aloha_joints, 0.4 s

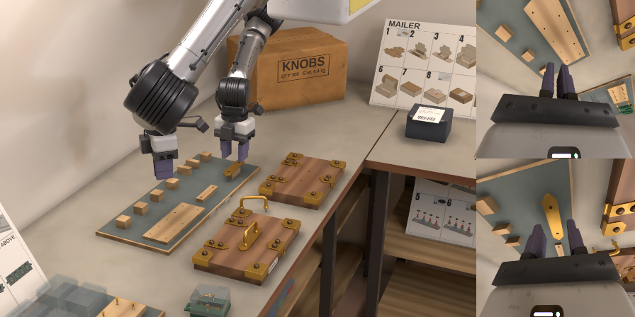R joints 47 13 -114 99 39 -71 15, 245 1 877, 1 0 -100, -100 1 -1, 38. L joints 10 60 -59 121 -141 73 -77, 271 297 949, 0 0 -100, -71 71 0, 9. Torso joints 586. Base. Camera -539 1464 1648, 42 -80 -43, -89 -46 -1
[0.178, 1.047, -1.022, 2.113, -2.467, 1.277, -1.342, 0.10, 0.813, 0.235, -1.992, 1.733, 0.678, -1.235, 0.263, 0.40, 0.586, 0.000, 0.000, 0.000]

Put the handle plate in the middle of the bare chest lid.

[0.178, 1.047, -1.022, 2.111, -2.467, 1.276, -1.343, 0.10, 0.818, 0.234, -1.995, 1.728, 0.682, -1.230, 0.244, 0.40, 0.587, 0.000, 0.000, -0.001]
